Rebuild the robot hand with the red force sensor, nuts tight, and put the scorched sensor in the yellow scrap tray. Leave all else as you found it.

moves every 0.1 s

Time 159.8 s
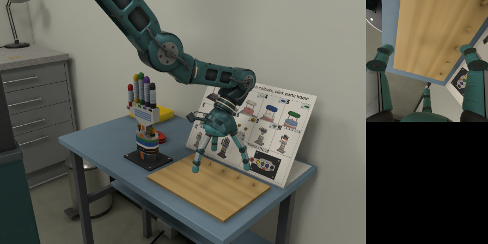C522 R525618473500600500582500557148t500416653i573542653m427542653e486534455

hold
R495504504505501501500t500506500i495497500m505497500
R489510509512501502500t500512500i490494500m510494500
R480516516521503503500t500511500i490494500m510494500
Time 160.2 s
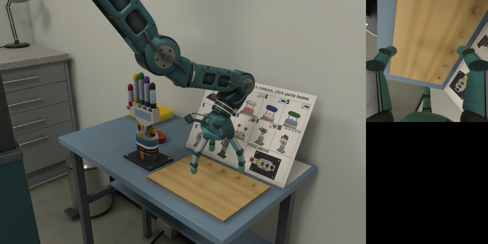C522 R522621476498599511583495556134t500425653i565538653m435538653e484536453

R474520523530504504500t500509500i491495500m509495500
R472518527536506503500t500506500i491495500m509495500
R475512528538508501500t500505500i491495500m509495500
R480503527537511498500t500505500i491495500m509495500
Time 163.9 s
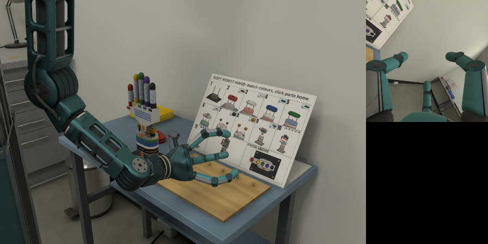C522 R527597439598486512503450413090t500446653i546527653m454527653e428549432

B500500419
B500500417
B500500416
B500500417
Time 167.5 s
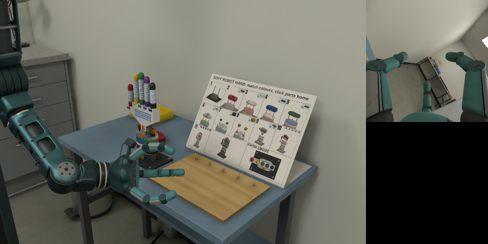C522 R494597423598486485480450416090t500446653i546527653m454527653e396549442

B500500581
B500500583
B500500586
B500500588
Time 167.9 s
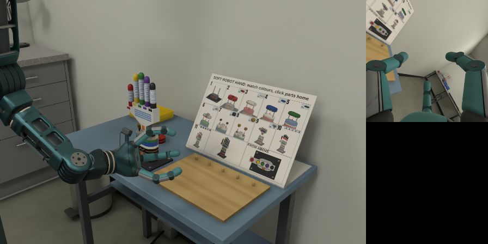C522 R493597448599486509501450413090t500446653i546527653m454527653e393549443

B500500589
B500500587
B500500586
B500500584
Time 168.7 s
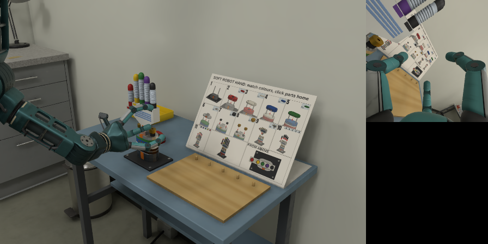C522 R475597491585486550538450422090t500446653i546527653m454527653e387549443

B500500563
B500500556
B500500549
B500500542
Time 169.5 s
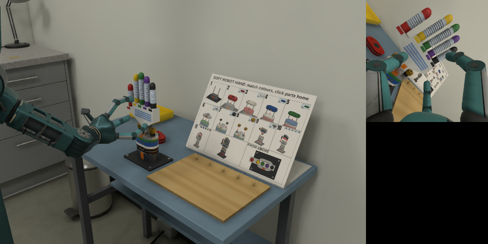C522 R458597510570486570556450434090t500446653i546527653m454527653e385549442

hold
hold
hold
R500508500 B500500500
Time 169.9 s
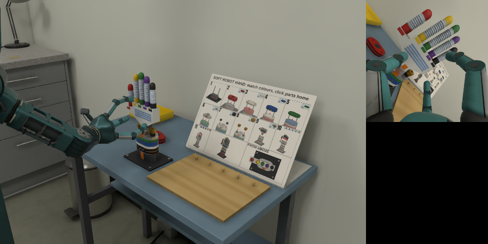C522 R458597510569486571557450434090t500446653i546527653m454527653e385549442

R499516501
R499520501
R499519501
R500514500
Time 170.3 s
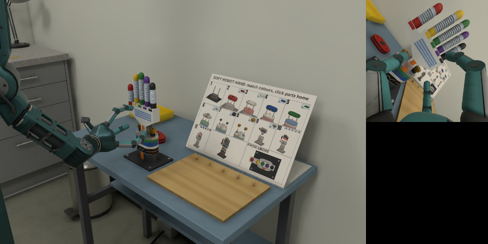C522 R457604511569486571557450434090t500446653i546527653m454527653e391550444

R500509500500499501500
R500505500
R500503500
hold
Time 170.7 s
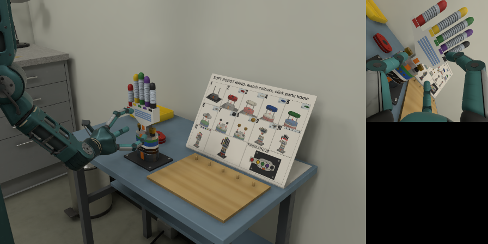C522 R457607511569486571558451435090t500446653i546527653m454527653e394550446

hold
hold
R502498506
R504495512500501500500
R506494516
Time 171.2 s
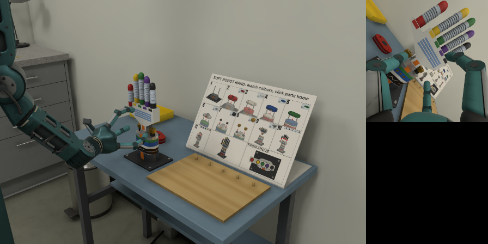C522 R458606512569486571558451435090t500446653i546527653m454527653e395550445

R507494516500501500500
R511494517
R514496517
R513498513
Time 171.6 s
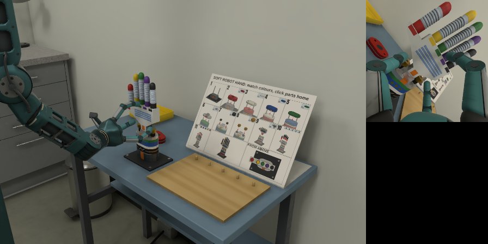C522 R462604520570486570557451434090t500446653i546527653m454527653e398551446

R510498509
R505499505
hold
hold
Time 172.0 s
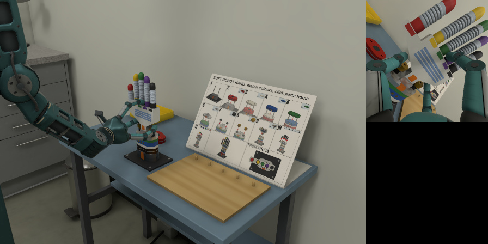C522 R465603522570486570557451434090t500446653i546527653m454527653e401551448

Rt500503500i498499500m502499500
Rt500505500i496498500m504498500
hold
Rt500505500i496498500m504498500
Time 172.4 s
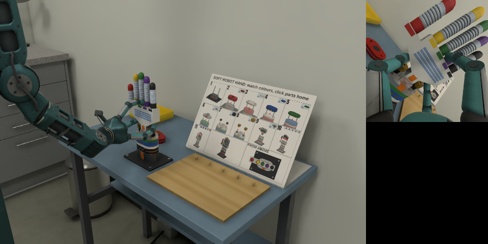C522 R465603522570486570557451434084t500450653i545526653m457525653e401551448

Rt500505500i496498500m504497500
Rt500505500i496498500m504497500
Rt500500499i496498500m501500500
Ri496497500
Rt500499500
hold
Rt500505500i494497499m506496499
Rt500513498i484491497m516491497
Rt500520495i474485492m526485492
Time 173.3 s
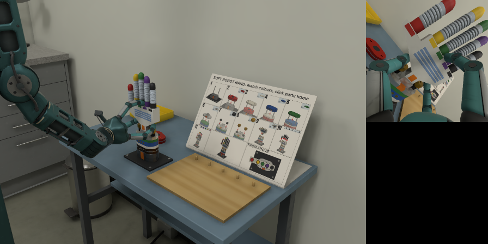C522 R465603522570486570557451434076t500454652i542524653m460523653e401551448

Rt500521495i473484492m526485492
Rt500519495
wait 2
R500496500m525486492
R500491500
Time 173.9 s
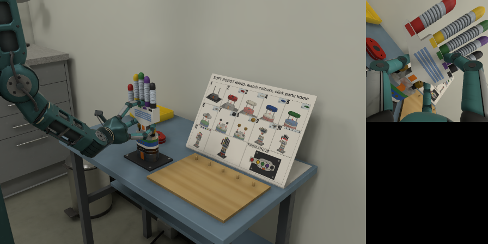C522 R465603522570487570557451434075t500455652i541524652m461523652e400551448

R500484500
R500477500
R499481499
R500487500
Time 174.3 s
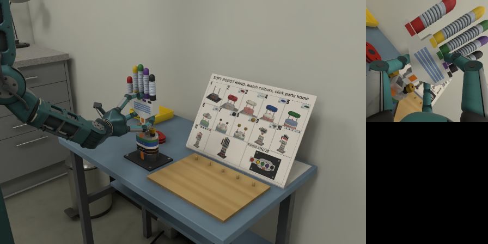C522 R465596522570486570557451434074t500455652i541524652m461522652e394550444

R501493501
hold
R500499500
hold
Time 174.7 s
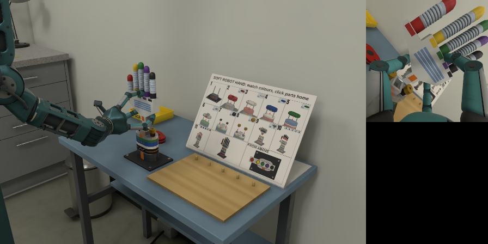C522 R465595523570486570557451434074t500455652i541524652m461522652e393550443

hold
hold
R502490498499500507500
R504482496497500514500
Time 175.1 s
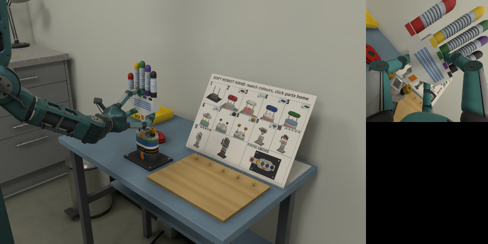C522 R465593522570492570560454435074t500455652i541524652m461522652e392550442

R506483492495500521500
R506492489494501526500
R508500488493504528500
R509503489493505528500
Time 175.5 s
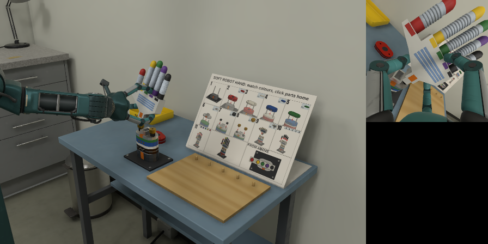C522 R468591518570524568572471437074t500455652i541524652m461522652e385549440

R509505490493506528500
R510505489493508527500
R511506487493509527500
R512508485492510526500
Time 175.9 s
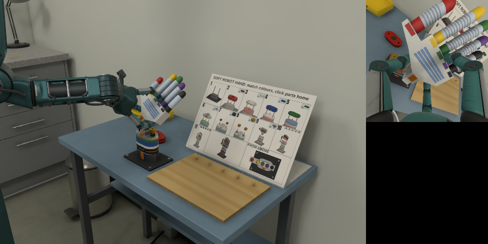C522 R472595513560557556572493431074t500455652i541524652m461522652e389550443

R515511482491511525500
R518514478490512524500
R522517474490514524500
R523519471489515523500
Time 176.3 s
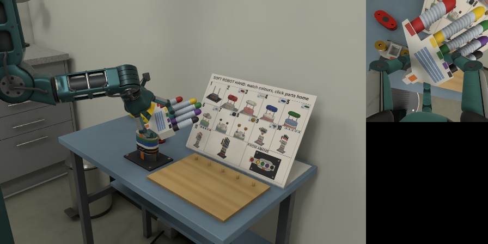C522 R478601504546580539561504420074t500455652i541524652m461522652e400551448

R524519470488515522500
R524520470487515520500
R524522470486516519500
R523527472486516518500i474485492m525487492
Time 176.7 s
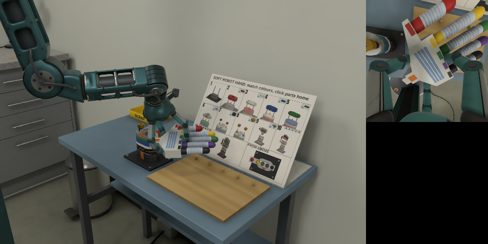C522 R489612489521597511537502407074t500455652i541524652m461522652e417549452

R520535477488513514500m525487492
R514542483490510509500m525487492
R507542490494506504500m525487492
R502536497m525487493
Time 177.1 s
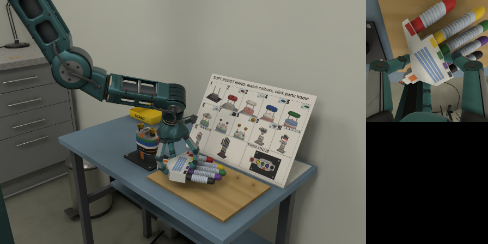C522 R494629483509600497525495403074t500455652i541524652m461522652e433544455

R499527500500500499500m525487493
R499516500m525487492
R500509500m525487492
R500506500m525487492
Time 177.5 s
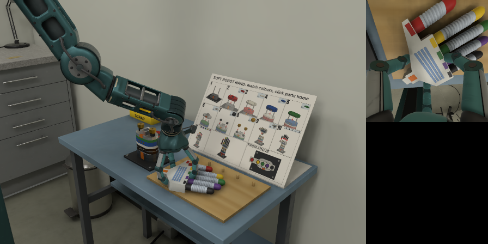C522 R494635483509600497525495403074t500455652i541524652m461522652e438542456

Rm525488493
Rm525488493
Rm525488493
Rm525488493
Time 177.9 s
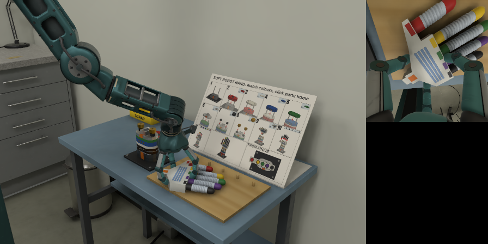C522 R494636483510599497525495403074t500455652i541524652m461522652e438542456

R500502500t500514497i480488495m519491495
Rt500505499i493496499m507497499
Rt500499500i501500500m499500500
Rt500499500i501501500
R500502500t500498500i502501500m499501500
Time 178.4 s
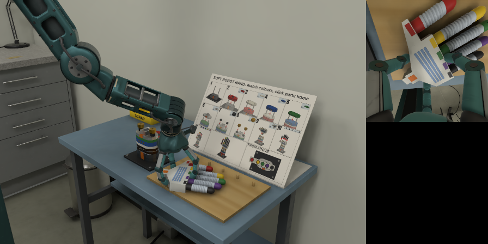C522 R494636483511599497525495403078t500453652i542524651m460523652e438542456

Rt500498500i503501501m498501500
Rt500494500i506503501m494503500
Rt500493500i508504501m493504500
Rt500495500i509505501m495503500
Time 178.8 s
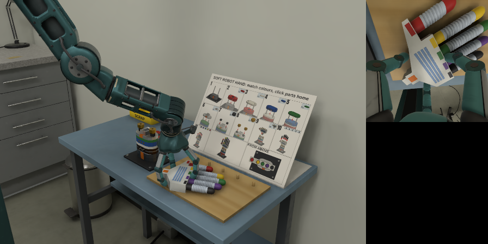C522 R494636483511599497525495403087t500447652i543525652m454527652e438542456

Ri509505501m498501500
Ri510505501
Rt500500501i509505501
hold
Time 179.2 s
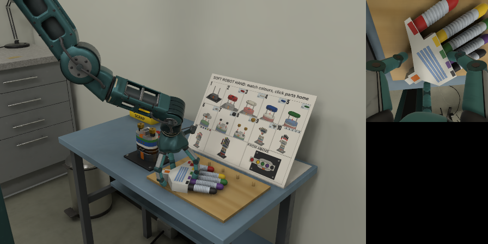C522 R494636483511599497525495403092t500446652i548528652m453527652e438542456

hold
hold
R499489500
R498475500
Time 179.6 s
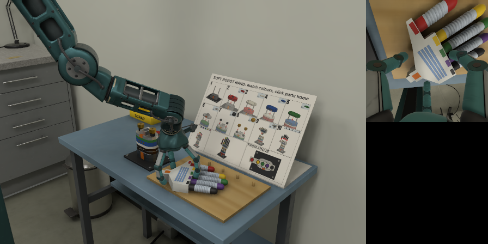C522 R494633483511599498525495403096t500446653i553531653m453527652e437542456

R497462500i498499500
R497455501t500503500i499500500m503498501
R494452507500503501500t500508500i494497500m508496501
R490455515500506502500t500512499i491495499m511494500
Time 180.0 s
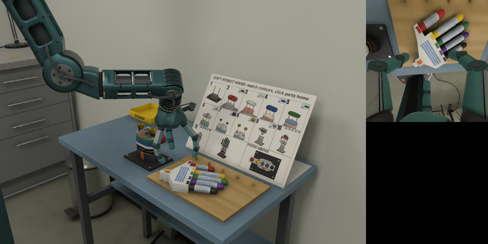C522 R492614485510599498523495403087t500451653i550529653m457525653e428546454

R484466527501511503500t500512500i491495500m510494500
R478478537502515504500t500512500i490494500m511494500
R475486543502518504500t500512500i490494500m511494500
R474489544502518503500t500511500i490494500m510494500
